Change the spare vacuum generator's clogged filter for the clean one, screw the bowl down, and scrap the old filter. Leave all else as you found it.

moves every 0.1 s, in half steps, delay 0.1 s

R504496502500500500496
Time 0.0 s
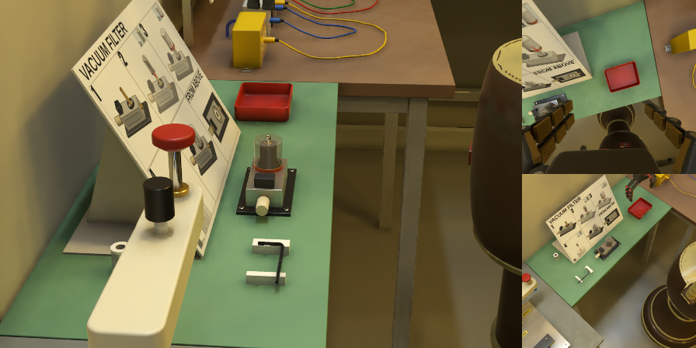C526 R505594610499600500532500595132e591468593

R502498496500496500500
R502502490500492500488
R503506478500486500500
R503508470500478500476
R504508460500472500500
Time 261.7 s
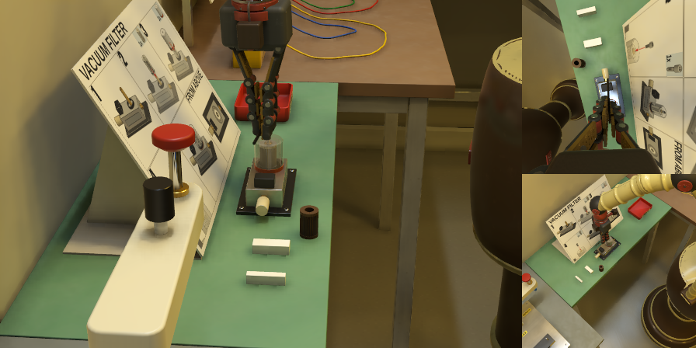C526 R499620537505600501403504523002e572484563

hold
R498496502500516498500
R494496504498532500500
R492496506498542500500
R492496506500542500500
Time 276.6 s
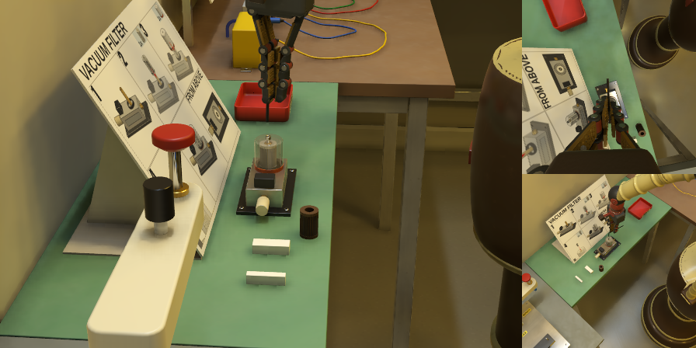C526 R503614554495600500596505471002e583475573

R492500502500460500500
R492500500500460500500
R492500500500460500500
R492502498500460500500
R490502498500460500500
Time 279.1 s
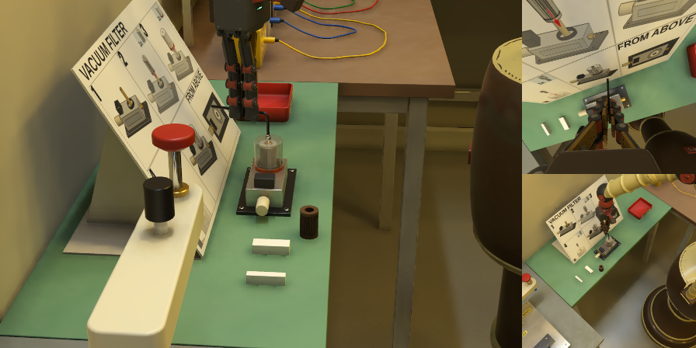C526 R493619549500600495539505592002e571482571

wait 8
R502498502
R504500504
hold
R504500504
R502498502
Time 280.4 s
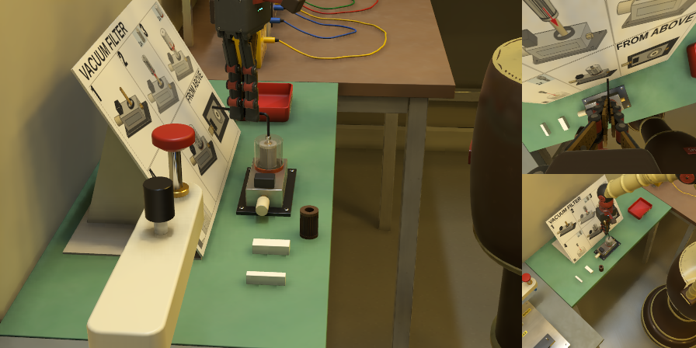C526 R493619549500600495539505592002e571482571

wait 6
R504498500
hold
R504500500
hold
hold
hold
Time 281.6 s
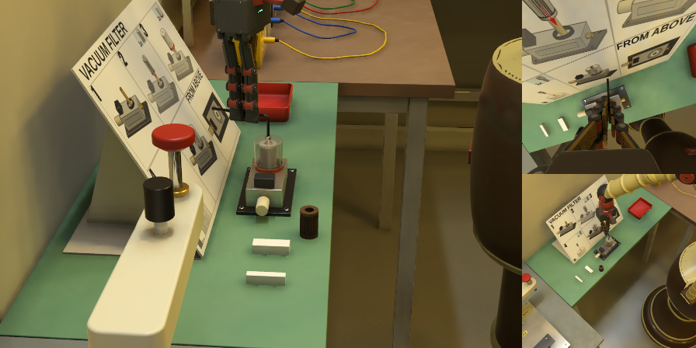C526 R493620549500600495539505592002e570483571

hold
R506498506500514500500
R508498510500530500500
R507498512500540500500
R508498510502538500500
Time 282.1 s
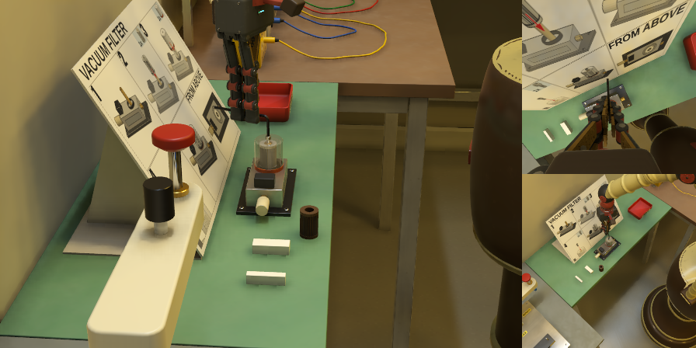C526 R494620550499600495553505585002e571482572

R508498508502526500500
hold
R502498504500504500500
R502498502
hold
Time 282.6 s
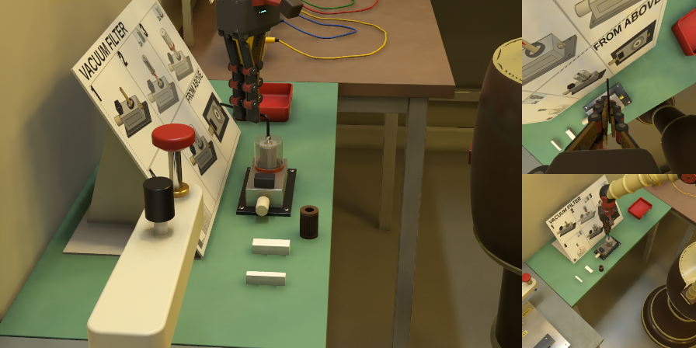C526 R494620551499600496562504578002e572482572

R504498504500510500500
R508498508500526500500
R510498508500530500500
hold
R504498504
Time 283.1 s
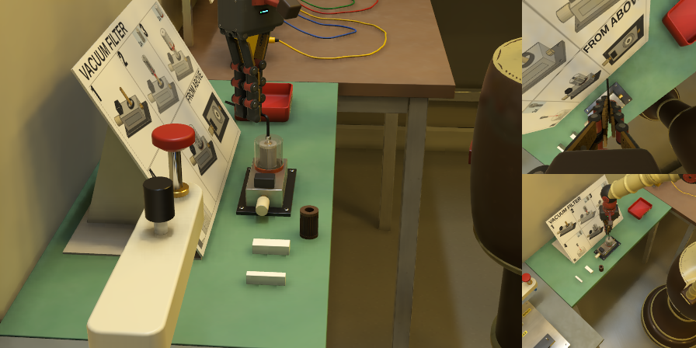C526 R495620552498600496572504569002e573481572

hold
hold
R506498506500518500500
R510498508500530500500
R510498508500526500500
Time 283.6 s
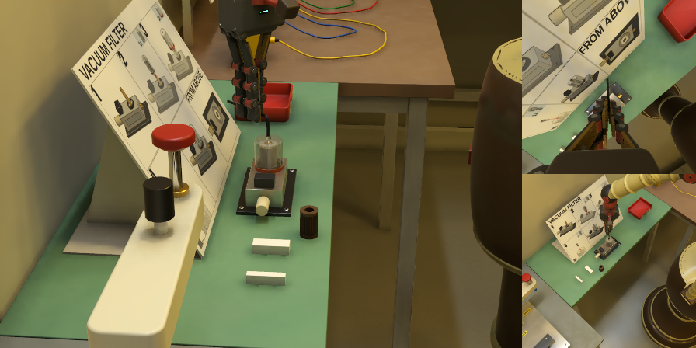C526 R496620552498600496578504562002e573481572

R506498504500514500500
hold
hold
R508496506498518500500
R510496506498530500500
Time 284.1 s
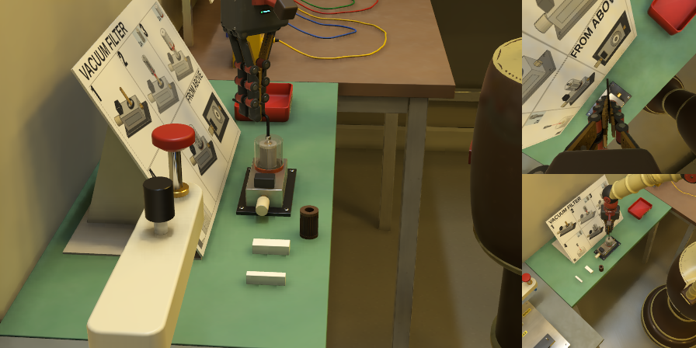C526 R496620553497600496583505556002e574480573

R510496506500526500500
hold
hold
hold
R508498504498518500500
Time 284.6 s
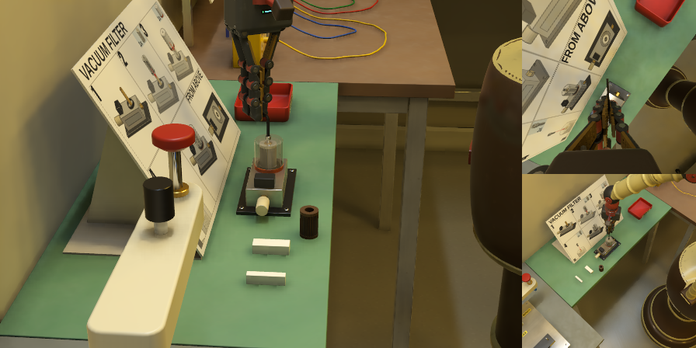C526 R497620553496600497588505547002e575480573

R512498507498532500500
R510498506500528500500
R506498504500514498500
hold
hold
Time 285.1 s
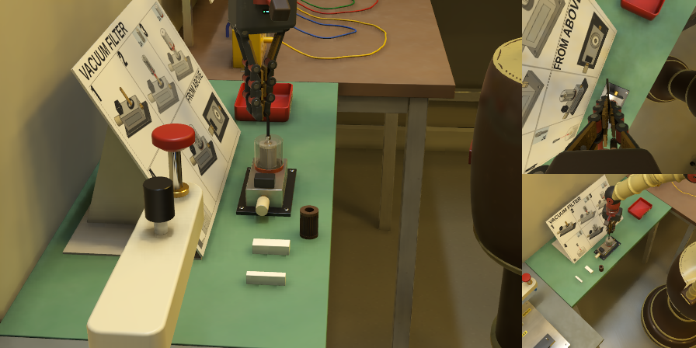C526 R498620554496600497594504534002e575480573

R502498502498498500500
R502496502498492500500
R500496502500492500500
R500492502500494500500
R500488500500492500500
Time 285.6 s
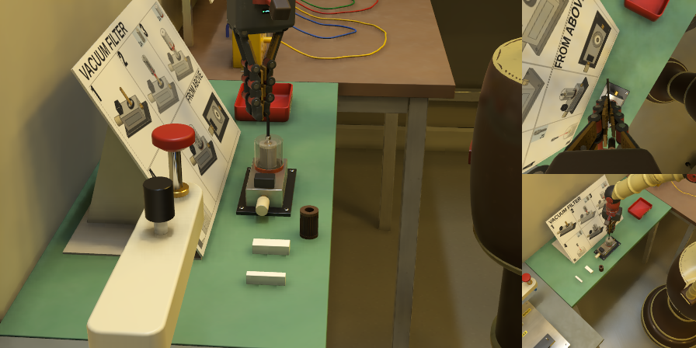C526 R498620554497600497592504538002e575480573

R500484500500490500500
hold
hold
R504494502
hold
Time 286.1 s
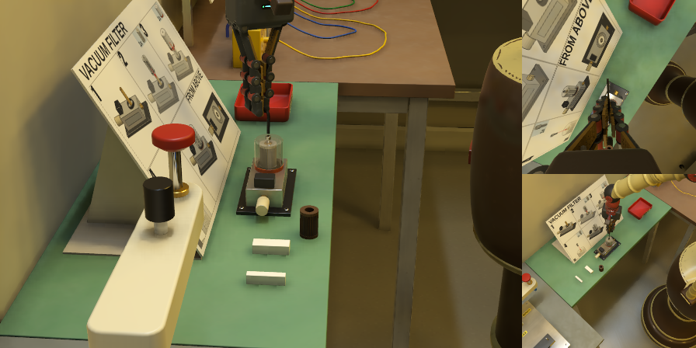C526 R498618554497600497590504542002e576479573

hold
hold
R500494500500494502500
R500490500500488502500
R498486498500482500500
R496484496500476500500
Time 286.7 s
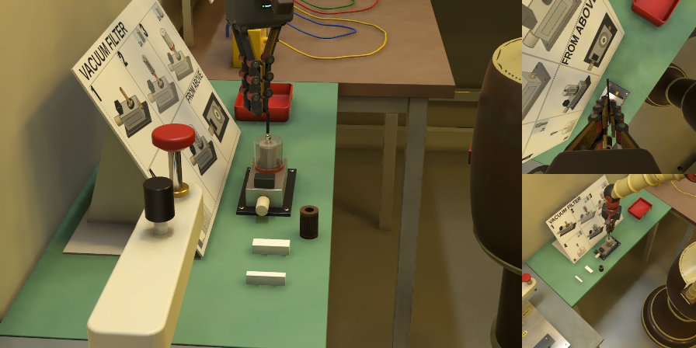C526 R497618553497600496588505547002e576479573

R493486488500470500500
R495488482500464498500
R493492474502460498500
R493492470502460498500
R491494468502460500500
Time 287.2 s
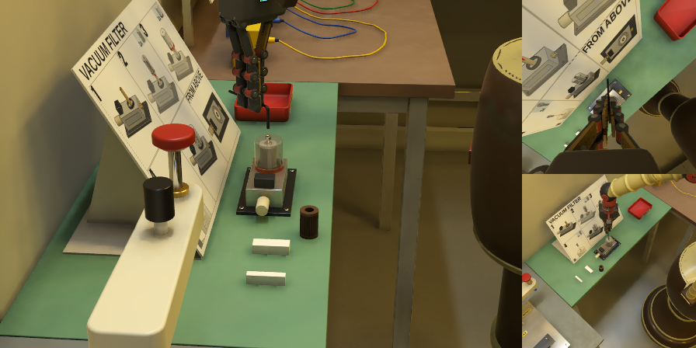C526 R495616549499600497571503571002e574480570

R493494470500460500500
R493494470500460500500
R493492470500460498500
R495494468502460498500
R498498466504460498500
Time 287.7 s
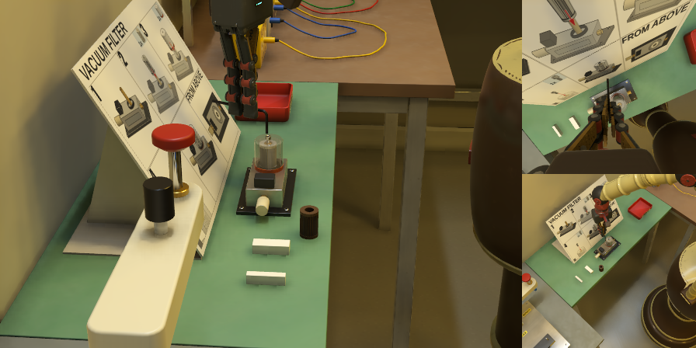C526 R493615541501600498542502591002e571482566

R500498462504462500500
R502498462506462502500
R504500462506462502500
R502500462506460502500
R502498462506460500500
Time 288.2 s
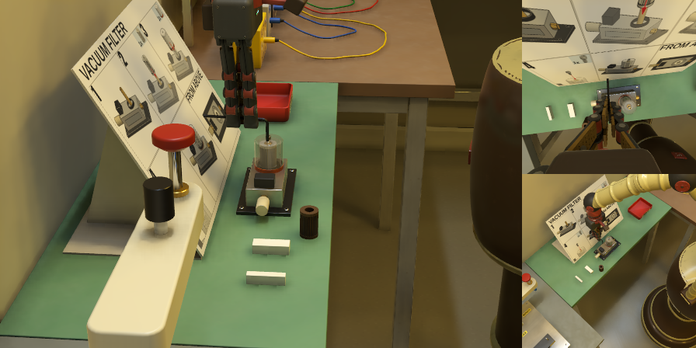C526 R492615531501600503510497599002e570484560

R502500460508460500500
R502502462508462500500
R502500462506462500500
R504500462506462500500
R504500462506460502500
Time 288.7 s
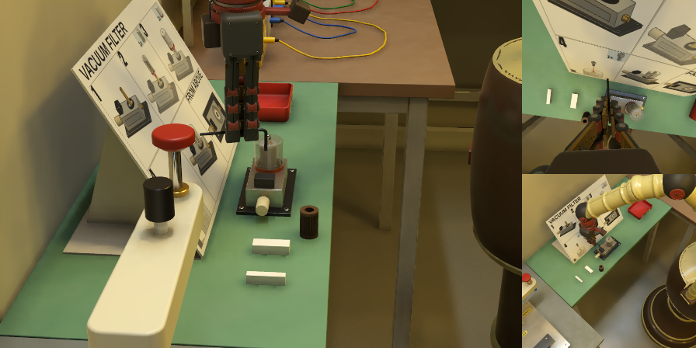C526 R492616521499600509476491597002e569487553

R506502462506460504500
R508504464508460504500
R512508466508462506500
R512512466508462508500
R513512469506462508500
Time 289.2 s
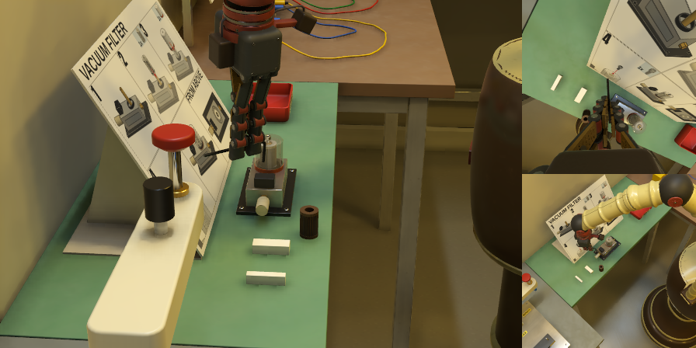C526 R493618512491599514445483582002e572489546

R514512467508462508500
R512512466508462508500
R512514464508462508500
R514514467506462508500
R515512469506462508500
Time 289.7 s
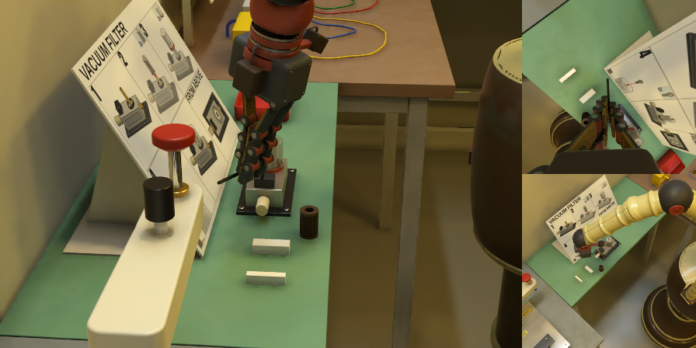C526 R496623503479597516423474559002e575490541

R515512469506462508500
R512512466508462510500
R513522469505462512500
R515528471503462512500
R517530473501462514500
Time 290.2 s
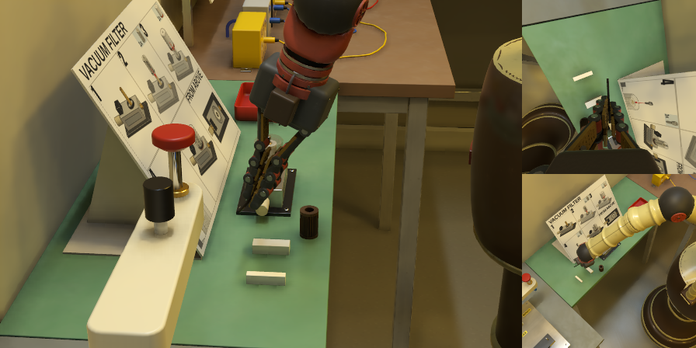C526 R498628495467593513411464529002e579491536

R515528475501466514500
R513526481502476510500
R509520486502486504500
R504516494
R502512498
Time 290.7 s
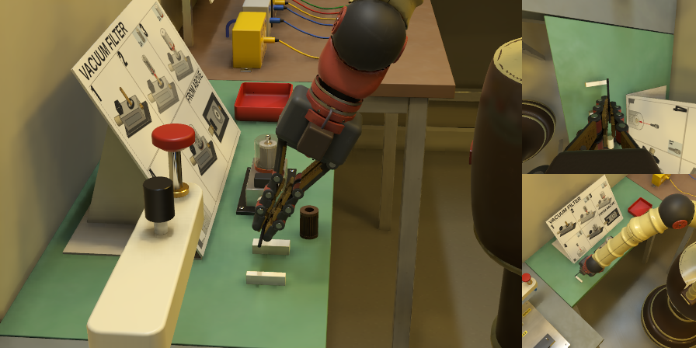C526 R501635490458590506410457509002e580495534

R502506500
R502502500
hold
hold
hold
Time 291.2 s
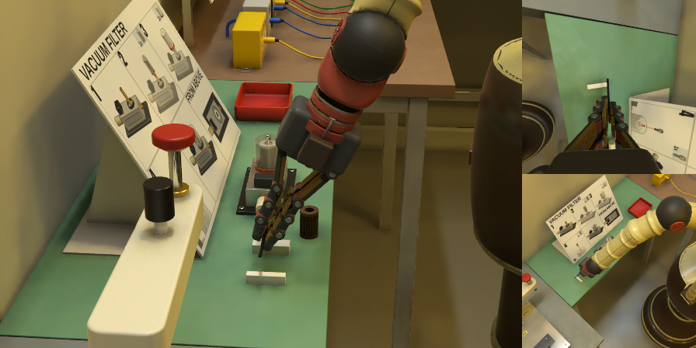C526 R501637490458590506410457509002e579496533

R504500500
R504502498
R504506498
R504506498
R506506500
R510502500
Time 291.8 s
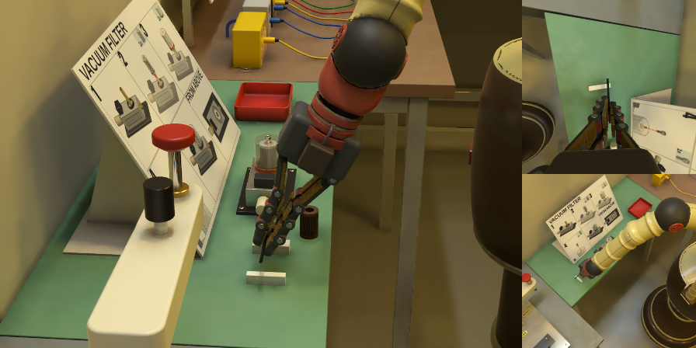C526 R501639489458590506410457509002e579497532

R512504501
R512506503
R514508503
R514508501
R514510501
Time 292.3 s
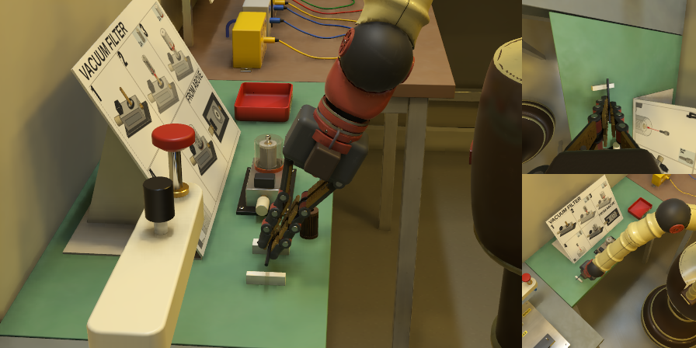C526 R503640489457590506410457509003e580498532

R512508501
R510508500
R508508500
R508508500
R508508502
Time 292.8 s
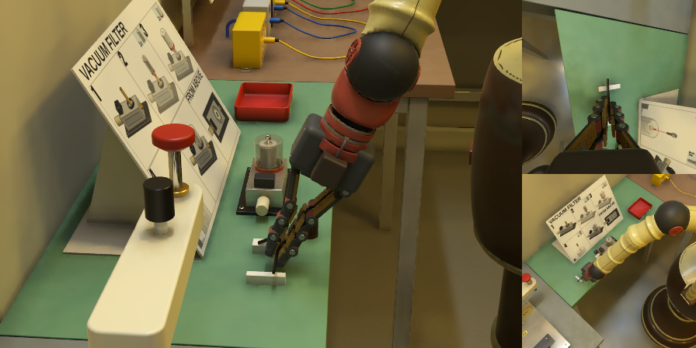C526 R505643488458590506410457509003e580499531

R506504502
R504502502
R502500500
R502500500
hold
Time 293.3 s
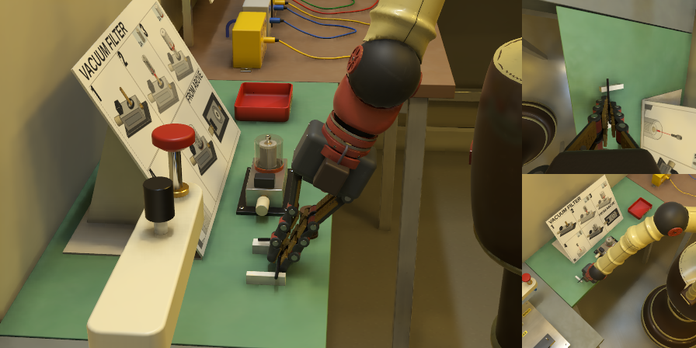C526 R505645488458590506410457509002e580500530

hold
R504496502
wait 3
R502496504
R502496506
R504498508
hold
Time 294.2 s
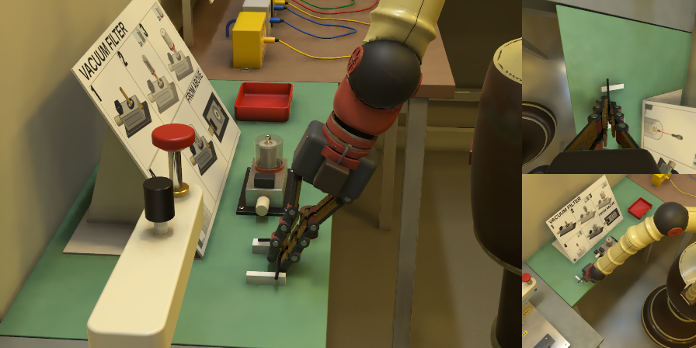C526 R505645489458590506410457509002e580500531

R504498504
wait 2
R504496502500500500514
R504496502500500500503
R504496500500500502504
R504494500
R508488500500500500506
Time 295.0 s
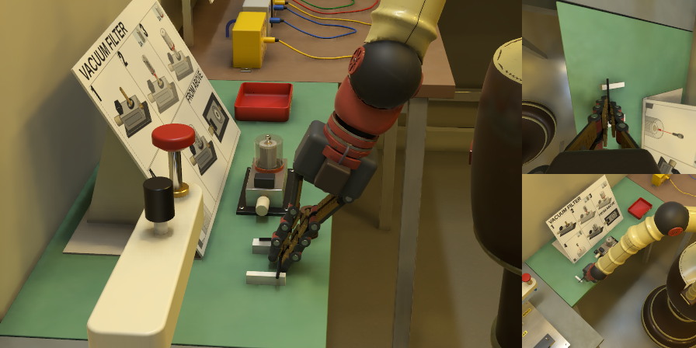C526 R506645489457590506410457509002e580500531

R510484500
R512480501500500500510
R514478501
R512480501
R508488500
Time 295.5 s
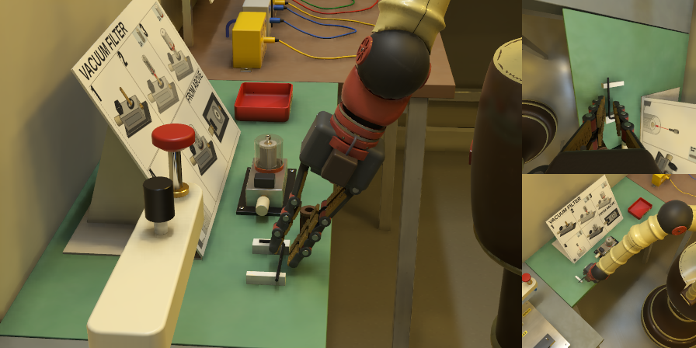C526 R508641489457590506410457509016e582497532

hold
hold
hold
R504492504498500496504
R508488508498500490511
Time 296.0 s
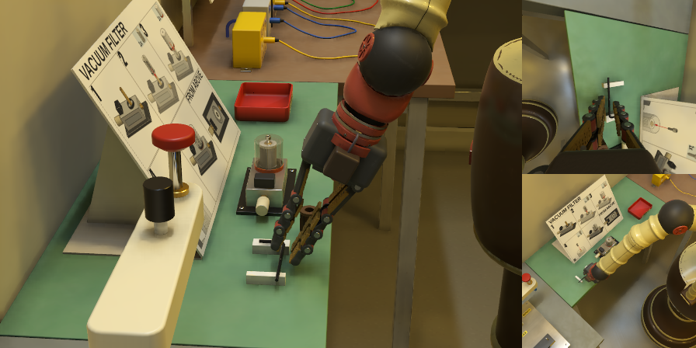C526 R508641489458591506410458509016e582496532

R510484510497498484500
R511482515497498480518
R513482521497498474500
R517482527495500470512
R519484531496500466500
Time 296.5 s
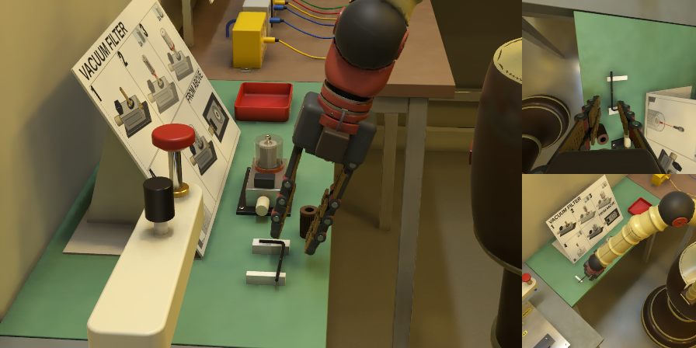C526 R511638493476597503403476509038e578491536

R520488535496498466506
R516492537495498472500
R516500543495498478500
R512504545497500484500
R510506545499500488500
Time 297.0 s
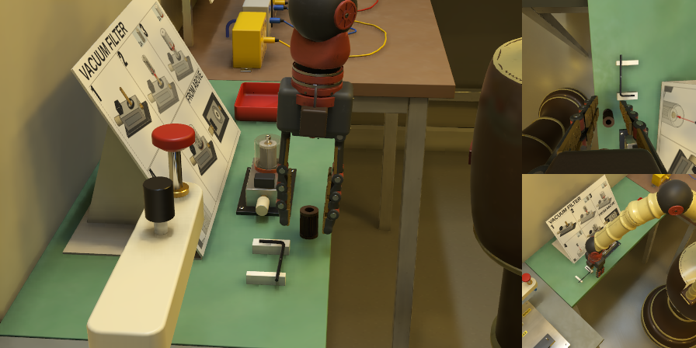C526 R514637503498600499400498508044e573489543

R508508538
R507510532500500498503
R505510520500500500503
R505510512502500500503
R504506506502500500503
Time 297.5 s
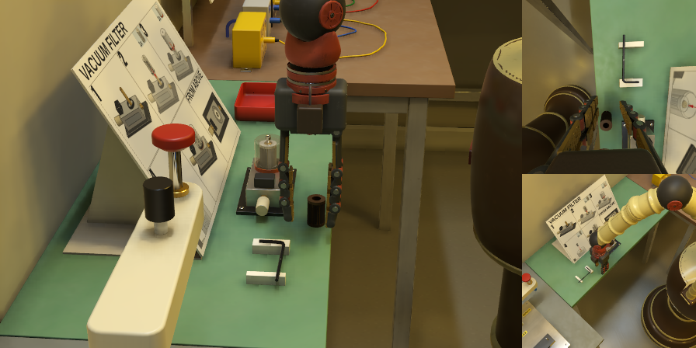C526 R515640509501600499400501508046e571490545

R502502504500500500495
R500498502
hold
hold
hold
